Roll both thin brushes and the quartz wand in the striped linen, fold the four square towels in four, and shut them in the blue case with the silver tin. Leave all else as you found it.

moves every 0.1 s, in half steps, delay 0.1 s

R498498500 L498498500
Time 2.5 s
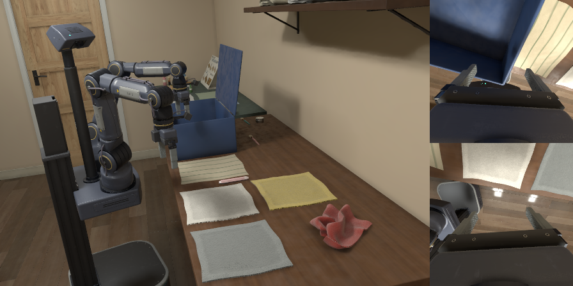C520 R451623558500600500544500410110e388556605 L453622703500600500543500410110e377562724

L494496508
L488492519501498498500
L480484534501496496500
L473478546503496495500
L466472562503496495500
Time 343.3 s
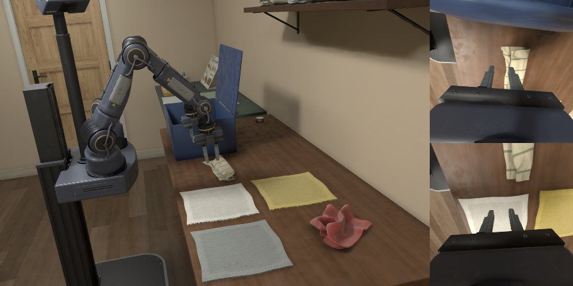C520 R487644606507600502598493520032e428531591 L470645674509600502597490520032e409532683

R490480468498500509500 L475476490497500513500
R492488475498500507500 L482484492498500509500
R493490481497500505500 L486488493497500505500
L493492496499500502500
R497496497
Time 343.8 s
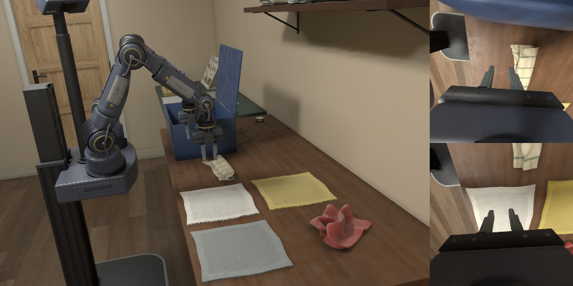C520 R485640598500600501598500520032e427530586 L465640672501600499598499521032e406530685

hold
hold
hold
B500496500
B500488500
B500479500
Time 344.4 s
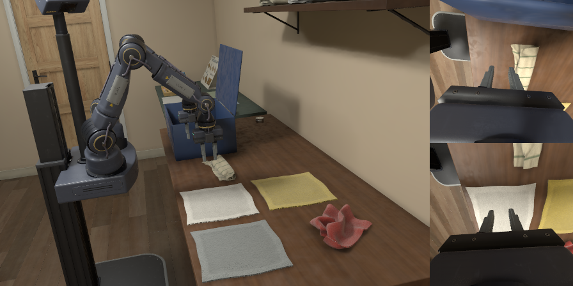C520 R485640598500600500598500520032e427530586 L465640671501600499598500521032e406530684

B500471501
B500463501
B500455501
B500448500
B500442501
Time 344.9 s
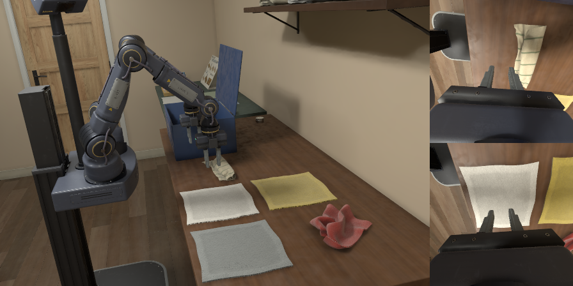C520 R489640580500600500598500521032e430530570 L469640653501600499598500521032e410530668

B500438501
B500434501
B500431501
B500429501
B500426501
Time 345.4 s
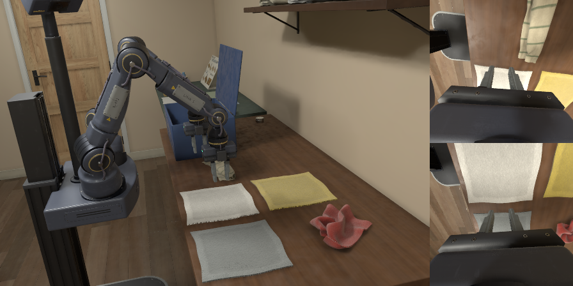C520 R496640546500600500598500521032e437530538 L475640620501600500598500521032e416530636

B500426501
B500428501
B500432500
B500435501
B500439501
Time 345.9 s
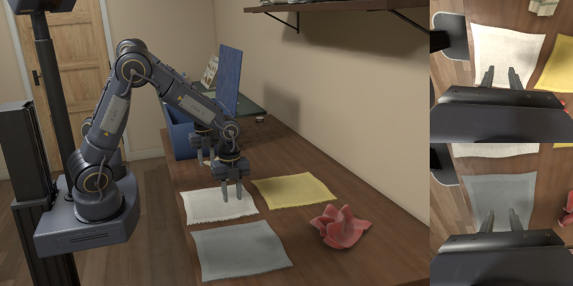C520 R504640509500600501598500521032e445530501 L483640583500600500598500521032e424530599

B500442501
B500449500
B500457501
R497498505500500500500 B500465501
B500473500
